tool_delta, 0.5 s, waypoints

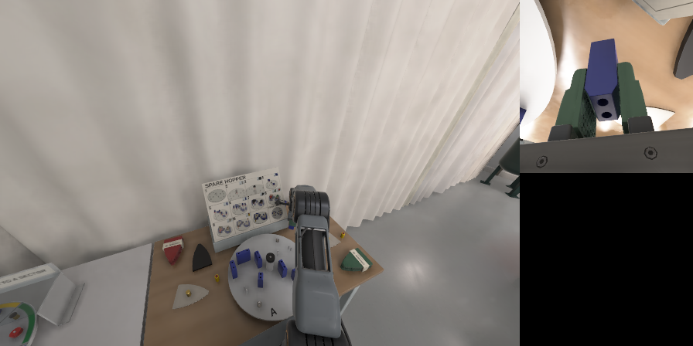R 181 731 651, 0 100 1, 36 -1 93, 22. Base. Camera 1644, 0 54 84, 100 0 0

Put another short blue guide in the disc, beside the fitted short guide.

R586328447501500520490 B500500500
